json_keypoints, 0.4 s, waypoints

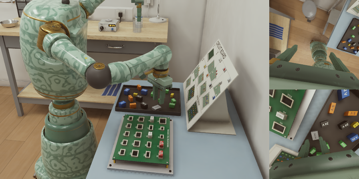R 528 -268 64, -1 0 -100, -61 79 0, 33. L 428 211 317, 0 0 -100, 0 -100 0, 110. Base. Camera 461 -1264 654, -3 88 -48, 100 4 0
{"right": {"points": [529.3, -267.3, 183.5, 544.4, -288.4, 63.4, 511.9, -246.8, 63.6]}, "left": {"points": [427.9, 210.9, 437.3, 427.8, 145.9, 317.3, 427.7, 275.9, 317.4]}, "base": [0.0, 0.0, 0.000]}

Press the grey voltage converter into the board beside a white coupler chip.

{"right": {"points": [528.9, -262.3, 177.0, 543.5, -283.1, 56.8, 512.0, -240.7, 57.2]}, "left": {"points": [427.6, 210.7, 437.4, 427.6, 145.7, 317.4, 427.5, 275.7, 317.4]}, "base": [0.0, 0.2, 0.000]}
